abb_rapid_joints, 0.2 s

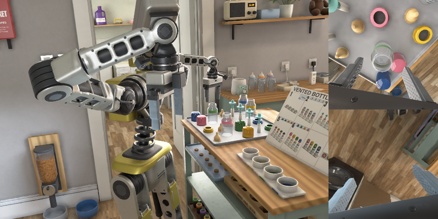R joints -3 111 34 113 -57 108 -145, 304 -353 367, 0 0 -100, 0 100 0, 110. L joints 77 139 -88 107 -83 81 -56, 75 603 156, 0 0 -100, -40 -92 0, 76. Torso joints 486. Base. Camera 647 -977 598, -47 83 -28, 88 48 -6
T_ROB_R: MoveAbsJ [-3.0,111.5,34.3,112.7,-56.8,107.6,-144.9], vmax, fine, tool0;
T_ROB_R: g_MoveTo 110.0;
T_ROB_L: MoveAbsJ [77.1,138.7,-88.1,106.9,-82.8,80.8,-55.8], vmax, fine, tool0;
T_ROB_L: g_MoveTo 76.1;
Set_torso [486.2];
Set_base [0.0,0.0,0.0];

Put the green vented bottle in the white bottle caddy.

T_ROB_L: MoveAbsJ [77.4,138.3,-89.6,106.5,-83.4,79.7,-56.0], vmax, fine, tool0;
Set_base [-0.1,0.0,0.0];
